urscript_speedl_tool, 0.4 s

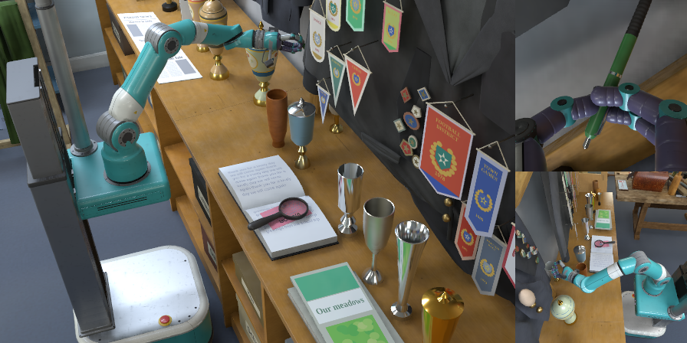R 95 997 1840, 99 8 -14, 2 81 58, 0, tips 0 -9 109, 10 0 107, -10 8 110. Camera 2079, -3 63 77, 100 5 0

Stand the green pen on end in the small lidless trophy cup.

speedl(in_tool([0.030, 0.013, 0.086, 0.02, -0.04, 0.03]), a=5)
rq_move(255)
set_thumb([0.000, 0.007, -0.004])
set_index([0.000, -0.003, -0.002])
set_middle([0.000, -0.003, -0.003])
